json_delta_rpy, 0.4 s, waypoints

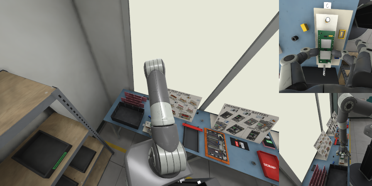R 363 -142 74, 0 0 -100, -80 60 0, 37, tips 0 -32 158, 30 100 174, 0 29 160, -30 101 173. Base. Camera 14 134 1061, 62 -19 -76, -29 -96 0

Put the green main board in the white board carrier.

{"arm": {"position": {"x": 0.7, "y": 0.7, "z": -3.3}, "rotation": {"roll": 0.0, "pitch": 0.0, "yaw": -0.1}, "grip": 0.15, "thumb": {"thumb_x": 0.0, "thumb_y": 3.1, "thumb_z": -1.3}, "index": {"index_x": 0.0, "index_y": 0.6, "index_z": 0.2}, "middle": {"middle_x": 0.0, "middle_y": -5.6, "middle_z": -2.3}, "ring": {"ring_x": 0.0, "ring_y": 0.1, "ring_z": -0.1}}, "base": {"forward": 0.1, "left": 0.0, "turn_left": 0.0}}
